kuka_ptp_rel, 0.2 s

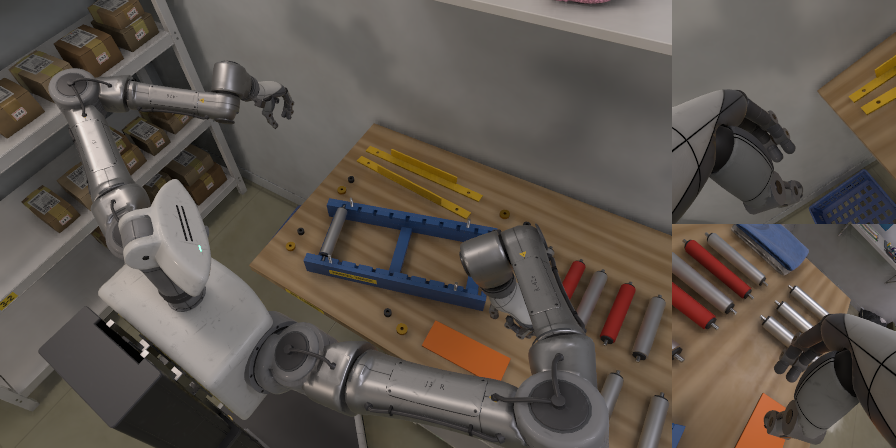R joints 104 98 -110 119 -101 90 -57, 443 -460 138, -3 14 -99, 9 -99 -14, 42, tips 14 21 134, 26 80 135, 7 80 135, -11 44 71. L joints 102 87 -101 126 67 -56 70, 621 322 222, 0 0 -100, -100 0 0, 30, tips 15 -27 134, 26 -74 135, 7 -74 135, -11 -43 71. Torso joints 632. Base. Camera -41 -505 1103, 41 43 -80, 59 -80 -12

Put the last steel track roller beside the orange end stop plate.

R: PTP_REL {A1 1.35, A2 -4.25, A3 -0.25, A4 1.71, A5 3.57, A6 -0.99, A7 4.65}
R: GRIP(42.2)
L: PTP_REL {A1 0.19, A2 0.08, A3 0.08, A4 0.01, A5 0.28, A6 -0.12, A7 -0.16}
L: GRIP(30.9)
SET_torso({t1 -1.6})
